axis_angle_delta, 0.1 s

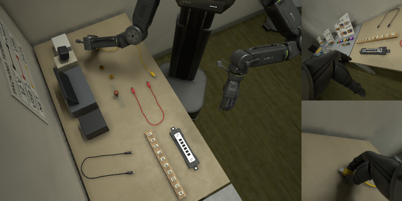R 139 -583 20, -3 -24 -97, -99 12 0, 12, tips 11 25 105, 20 48 106, 5 50 105, -8 33 50, -18 33 46. L 445 189 253, 0 0 -100, -100 0 0, 81, tips 13 10 103, 18 -89 104, 3 -89 105, -11 -90 102, -24 -88 86. Base. Camera 959 -38 1198, -41 -9 -91, -23 97 1

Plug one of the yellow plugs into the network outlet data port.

right position: -0.2 -0.8 1.9; rotation: 0.01 0.02 1.00 2.8; gripper: 0.0; thumb: 0.3 2.4 -0.9; index: -0.3 -1.4 -0.6; middle: -0.1 -1.0 -0.5; ring: 0.0 0.0 -0.1; little: 0.0 0.0 -0.2
left rotation: -0.18 0.98 0.01 0.1
base: 0.0 0.0 0.0
